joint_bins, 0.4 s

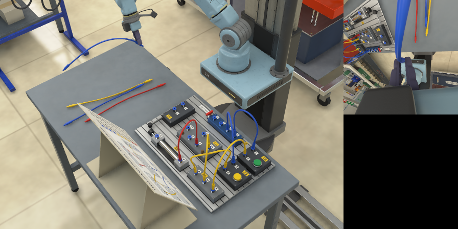R joints 73 47 91 94 -54 95 -6, 500 -107 267, 2 40 -92, -8 -91 -40, 9. Torso joints 455. Base. Camera 1201 1160 1398, -37 -56 -74, -80 60 -5

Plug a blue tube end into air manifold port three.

139 111 159 181 139 55 186 0 128 128 128 128
